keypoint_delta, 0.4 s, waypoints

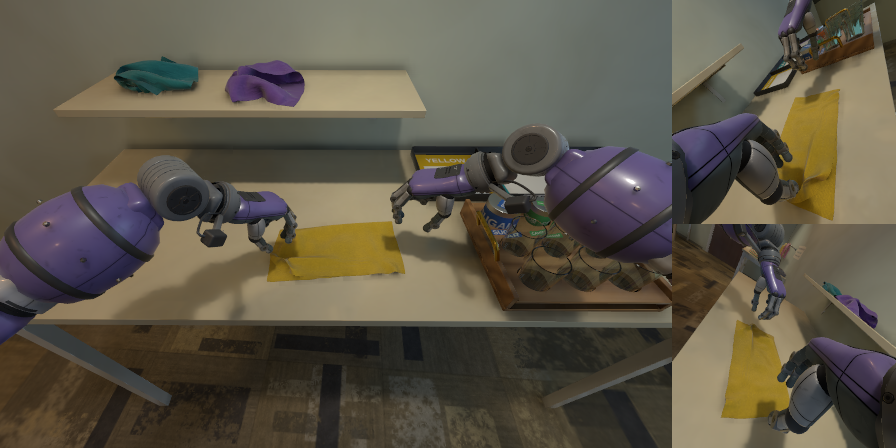R 153 385 383, -12 99 7, -91 -14 40, 40, tips 14 19 124, 23 74 125, 6 75 125, -10 40 66. L -116 415 357, 5 100 5, -74 7 -67, 25, tips 15 -27 124, 24 -67 125, 6 -67 126, -10 -40 66. Base. Head 0 46. Camera 1294, 0 72 70, 100 0 0

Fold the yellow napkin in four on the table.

R490517518513500503495503475t500500500i500499500m500500500r500500499 L513533499495499494503500499t500501500i500500501m500500500r500500500 B500500500
